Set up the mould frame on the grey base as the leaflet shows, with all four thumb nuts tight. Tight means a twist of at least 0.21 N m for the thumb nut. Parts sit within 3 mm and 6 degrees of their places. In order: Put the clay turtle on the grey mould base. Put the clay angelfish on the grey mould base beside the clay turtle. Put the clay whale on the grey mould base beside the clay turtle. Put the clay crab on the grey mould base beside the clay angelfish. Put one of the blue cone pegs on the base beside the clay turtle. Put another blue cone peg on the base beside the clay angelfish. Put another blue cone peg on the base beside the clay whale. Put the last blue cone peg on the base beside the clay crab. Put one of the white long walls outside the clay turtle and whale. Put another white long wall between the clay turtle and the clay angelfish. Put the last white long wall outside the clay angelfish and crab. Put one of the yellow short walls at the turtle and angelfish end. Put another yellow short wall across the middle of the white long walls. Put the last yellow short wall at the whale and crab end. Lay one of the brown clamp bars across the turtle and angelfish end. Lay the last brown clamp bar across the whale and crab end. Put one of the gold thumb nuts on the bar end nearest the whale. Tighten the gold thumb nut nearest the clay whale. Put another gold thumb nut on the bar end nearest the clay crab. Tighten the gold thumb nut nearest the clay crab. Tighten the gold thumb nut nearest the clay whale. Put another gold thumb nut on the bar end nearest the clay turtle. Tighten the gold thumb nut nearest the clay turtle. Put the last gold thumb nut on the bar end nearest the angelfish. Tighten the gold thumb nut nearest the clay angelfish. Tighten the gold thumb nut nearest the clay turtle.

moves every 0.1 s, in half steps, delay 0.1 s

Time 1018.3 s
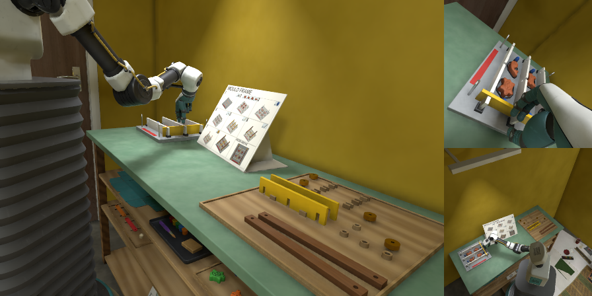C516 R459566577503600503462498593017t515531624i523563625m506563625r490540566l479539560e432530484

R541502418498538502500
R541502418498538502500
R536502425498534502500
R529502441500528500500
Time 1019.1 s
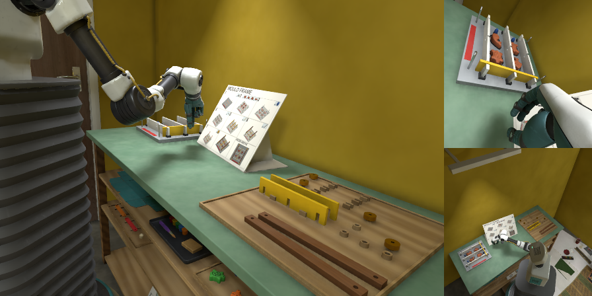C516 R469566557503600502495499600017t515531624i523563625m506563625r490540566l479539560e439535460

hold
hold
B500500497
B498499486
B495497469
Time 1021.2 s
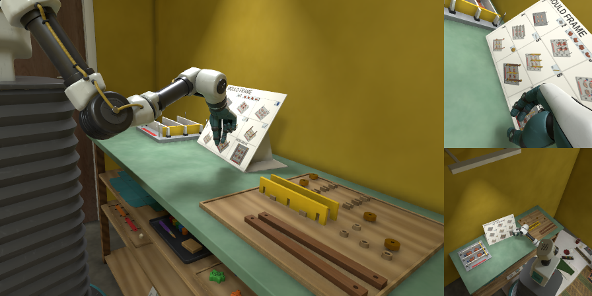C516 R502566492503600501536498593017t515531624i523563625m506563625r490540566l479539560e435536418

R560504433500520502500
R571504424500524502500
R576502417498524502500
R576502417498524500500
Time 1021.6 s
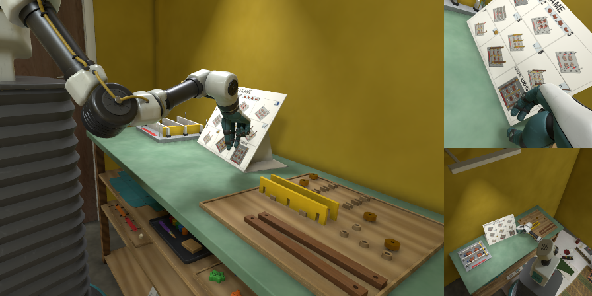C516 R514566478502600500548499588017t515531624i523564625m506564625r490540566l479539560e442529406

R576502417500524500500
R575502415500526500500
R575502415500526500500
R576502417500526500500
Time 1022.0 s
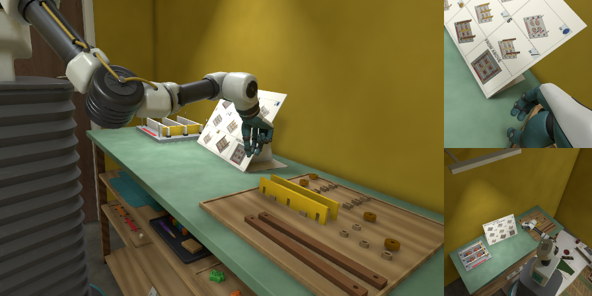C516 R529566461501600500562499578017t515531624i523564625m506564625r490540566l479539560e449521396

R576502417500526502500
R576502417500524502500
R574508417498524500500
R570516422498524500500
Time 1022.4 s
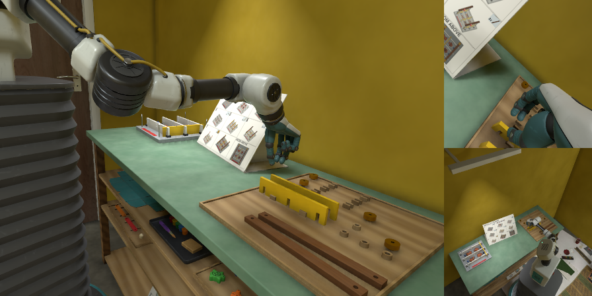C516 R545566443500600500575500566017t515531624i523564625m506564625r490540566l479539560e454514395

R550530445500518500500
R529538469500510500500
R511532490
hold
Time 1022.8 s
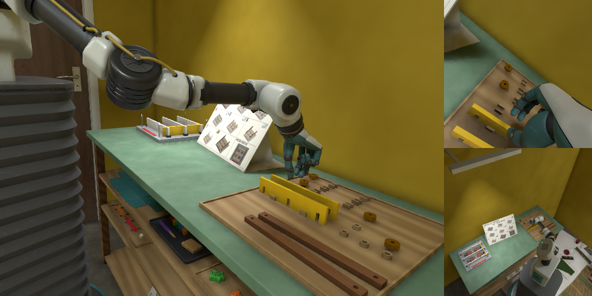C516 R552572435499600501580501560017t515531624i523564625m506564625r490540566l479539560e457513401

R498502502498500498500
hold
hold
R496516501
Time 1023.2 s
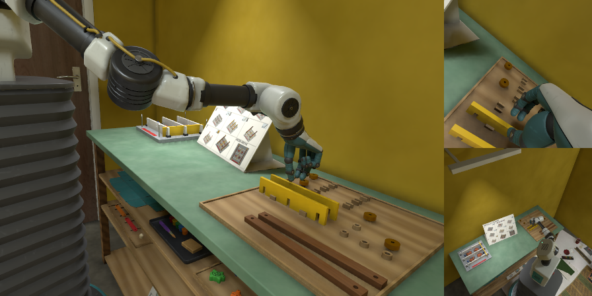C516 R552572435500600500580500560017t515531624i523564625m506564625r490540566l479539560e457513401

R491530497500502498500
R491536497
R494528499
R498516502
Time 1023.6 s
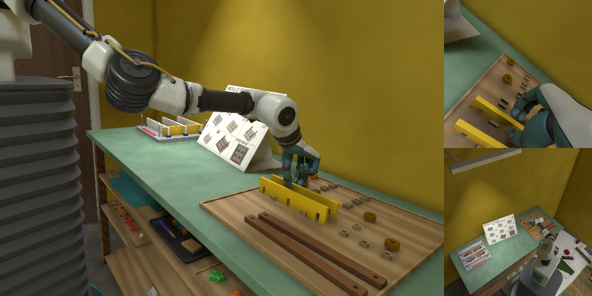C516 R551578434500600500581500559017t515531624i523564625m506564625r490540566l479539560e455515402

hold
hold
R498500502
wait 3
R499500506
hold
hold
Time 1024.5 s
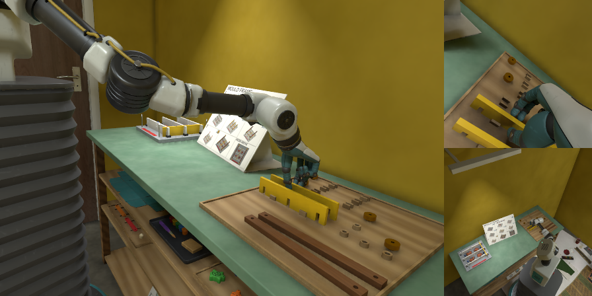C516 R551579435501600500581500559017t515531624i523564625m506564625r490540566l479539560e455515403

hold
Rt500505500i500496500m500495500
hold
Rt500505500i500495500m500495500
Rt500505500i500495500m500494500
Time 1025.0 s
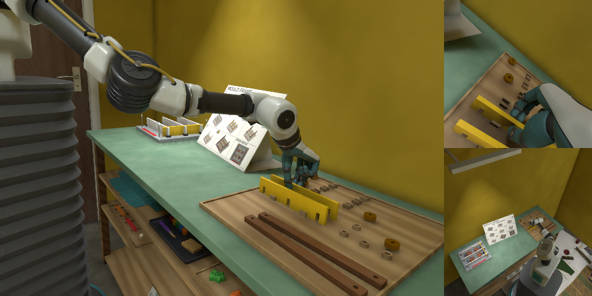C516 R551579435500600500581500559010t515535624i523560625m506559625r490540566l479539560e455515403

Rt500504500i500495500m500495500
Rt500500499i500495500m500499500
Rt500505498i500498499m500497498
Rt501515495i499495498m499493497r500501498l500500498
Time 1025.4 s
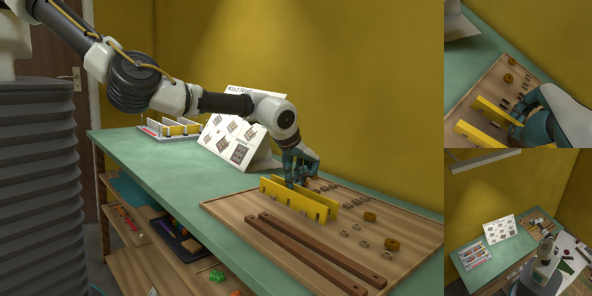C516 R551579435501600500581500559005t515535625i524556626m506556626r490540566l479539560e455515403

Rt502524491i498491496m499489495r500500497
Rt503527489i497489495m499487494r500500497l501500497
Ri497488495m499487493r500500497
R498498502t503525489i498488495r500500497l501501497
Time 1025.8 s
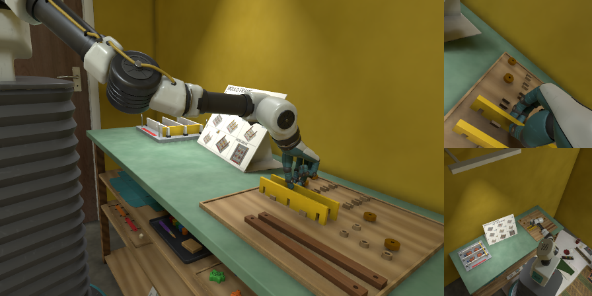C516 R551579435500600500581500559002t515538624i523556625m506556626r490540563l479539557e455515403

R498480502r500500497
R498456502r500500497l500500498
R498430500r500500497l500500498
R498416502
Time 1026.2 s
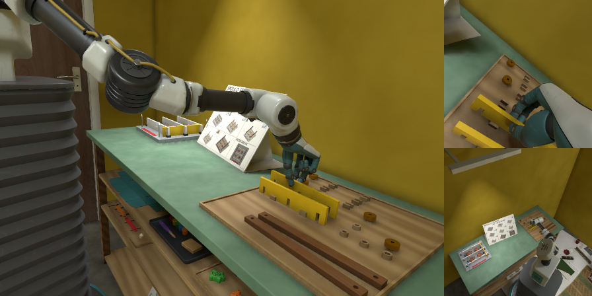C516 R551573435501600500581500559002t515538624i524556625m506556626r491540560l479540554e456513398

R498402502r499501498l500501498
R497394505
R493386509500498500500
R485386519500494502500r500501499l500501499
